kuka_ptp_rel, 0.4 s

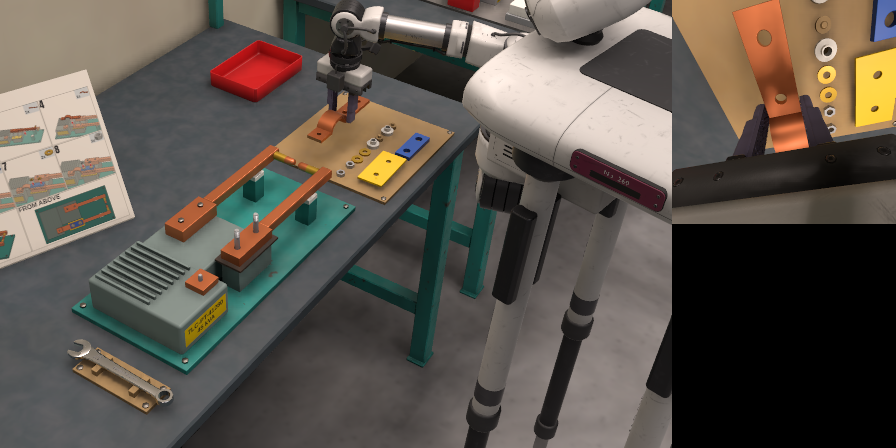R joints 64 95 -86 96 -84 93 -68, 750 -144 939, 0 1 -100, -98 -18 0, 36. Torso joints 623. Base. Camera -378 1173 2044, 50 -59 -63, -73 -68 5

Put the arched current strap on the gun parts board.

PTP_REL {A1 0.03, A2 -3.50, A3 -4.42, A4 0.38, A5 -4.07, A6 -3.80, A7 0.07}
GRIP(0.2)
